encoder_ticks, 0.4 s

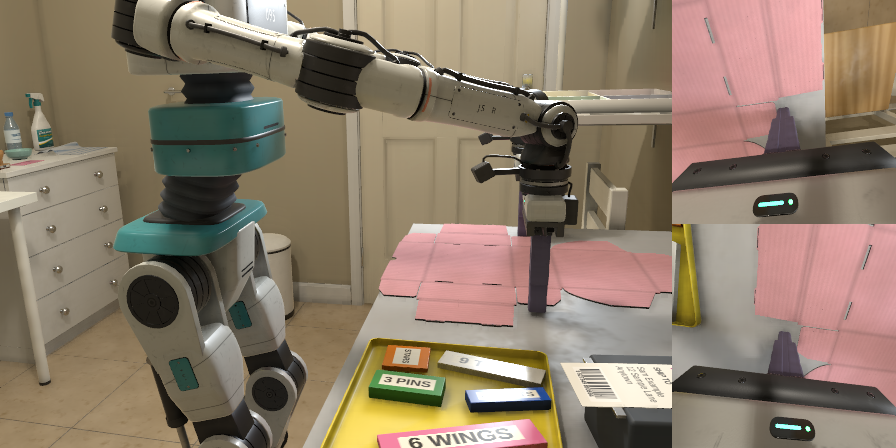R joints 74 19 -90 48 82 -76 32, 598 -194 17, 0 0 -100, 2 100 0, 0. L joints 70 18 -81 43 75 -78 24, 607 211 12, 0 0 -100, 2 100 0, 0. Torso joints 391. Base. Camera 508 -1043 361, -23 94 -26, 97 23 -4
2887,2262,1022,2593,2979,1185,2407,0,2848,2252,1126,2538,2900,1157,2322,0,391,0,0,2048

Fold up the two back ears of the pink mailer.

2882,2246,1024,2578,2975,1189,2407,0,2848,2228,1126,2532,2896,1155,2338,1,391,0,0,2048
